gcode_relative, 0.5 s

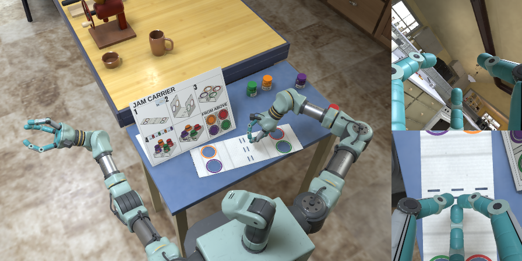R 483 -316 895, 10 53 -84, 75 -59 -29, 5, tips 0 -13 145, 8 5 144, -8 5 144. L 707 464 1178, 20 82 54, -7 -54 84, 62, tips 0 39 146, 34 -20 146, -34 -20 146. Base. Camera -232 274 2143, 55 -25 -79, -45 -89 -3

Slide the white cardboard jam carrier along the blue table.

T1 G91 G1 X0.3 Y0.0 Z-0.8 A0.1 B0.0 C0.1 S13.9
T1 M100 (thumb) 0.0 0.9 0.0
T1 M100 (index) 0.2 -0.3 0.2
T1 M100 (middle) -0.2 -0.3 0.2
T2 G91 G1 X-0.7 Y-0.1 Z-0.5 A0.4 B0.0 C0.3 S62.0
